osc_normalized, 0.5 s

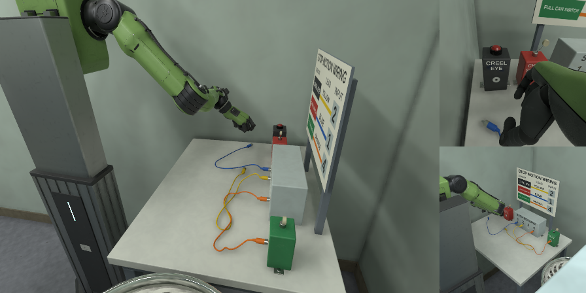R 362 -544 966, 39 -19 -90, -40 -92 2, 21, tips 17 21 107, 17 70 108, 6 43 74, -10 41 66. Base. Camera -676 -713 1406, 86 25 -45, 26 -96 -2

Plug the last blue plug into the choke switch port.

[0.065, -0.030, 0.002, 0.002, 0.000, -0.022, 0.67, 0.002, 0.023, 0.000, -0.001, -0.009, 0.001, 0.000, 0.000, 0.000, 0.000, 0.000, 0.000, 0.000, 0.000, 0.000]
